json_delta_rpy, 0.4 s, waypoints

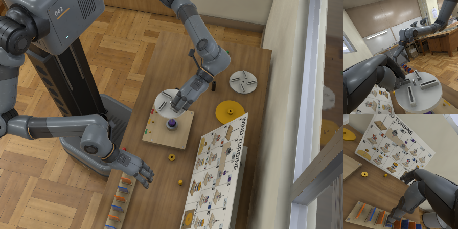R 532 -277 157, 3 0 -100, 98 18 3, 96, tips 17 -13 122, 29 106 123, 6 107 125, -18 107 121. L 534 -13 232, -27 -39 -88, -8 92 -39, 0, tips 14 -45 121, 24 -52 122, 6 -57 125, -14 -43 57. Base. Camera 904 -566 1337, -29 40 -87, 84 55 -2

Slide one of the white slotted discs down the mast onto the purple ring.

{"right": {"position": {"x": 0.6, "y": -0.4, "z": -0.2}, "rotation": {"roll": 0.2, "pitch": -0.1, "yaw": -0.9}, "thumb": {"thumb_x": 0.0, "thumb_y": 0.1, "thumb_z": 0.0}, "index": {"index_x": 0.0, "index_y": -0.1, "index_z": 0.0}, "middle": {"middle_x": 0.0, "middle_y": -0.1, "middle_z": 0.0}, "ring": {"ring_x": 0.0, "ring_y": -0.1, "ring_z": 0.0}}, "left": {"position": {"x": -0.1, "y": 1.6, "z": -18.4}, "rotation": {"roll": 0.0, "pitch": 0.0, "yaw": 2.8}, "thumb": {"thumb_x": 6.7, "thumb_y": -24.6, "thumb_z": -13.4}, "index": {"index_x": -0.4, "index_y": 9.0, "index_z": -4.2}, "middle": {"middle_x": 0.0, "middle_y": 16.4, "middle_z": -9.5}, "ring": {"ring_x": 0.1, "ring_y": 0.4, "ring_z": 0.0}}, "base": {"forward": 0.1, "left": 0.0, "turn_left": 0.0}}
